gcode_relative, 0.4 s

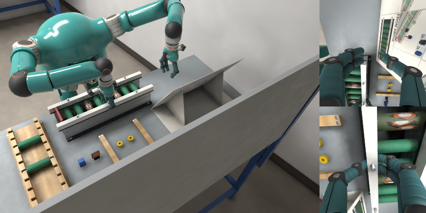R 452 -12 105, -5 0 -100, -100 0 5, 16, tips 0 -18 145, 12 16 146, -12 16 146. L 486 307 184, -1 0 -100, 100 0 -1, 35, tips 0 27 145, 12 -25 147, -12 -26 147. Base. Camera 1207 -290 984, -52 40 -75, 56 82 5

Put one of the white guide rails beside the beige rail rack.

T1 G91 G1 X0.0 Y-0.1 Z22.0 A0.0 B0.0 C0.0 S0.0
T1 M100 (thumb) 0.0 18.3 -11.6
T1 M100 (index) 0.0 -15.5 -7.7
T1 M100 (middle) 0.0 -16.1 -7.9
T2 G91 G1 X0.0 Y0.0 Z0.0 A0.0 B0.0 C0.0 S35.2
